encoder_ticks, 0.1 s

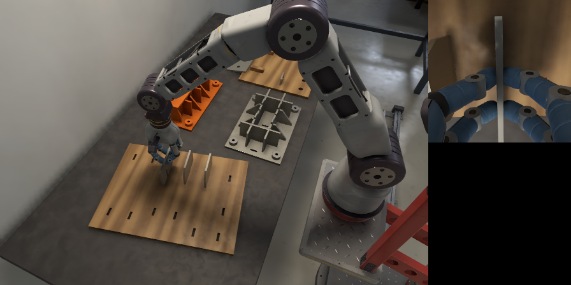R joints -12 32 99 0 49 0, 848 119 80, 0 0 -100, 98 21 0, 0, tips 18 -7 147, 18 8 147, -18 8 146, -18 -8 146. Torso joints 380. Base. Camera 468 618 840, 26 -60 -75, -92 -40 0
1911,2411,3178,2050,2602,2043,0,18,-7,147,18,8,147,-18,8,146,-18,-8,146,380,0,0,2048

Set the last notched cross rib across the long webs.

1910,2407,3177,2050,2607,2044,0,18,16,133,18,-25,125,-18,-24,126,-18,21,127,380,0,0,2048
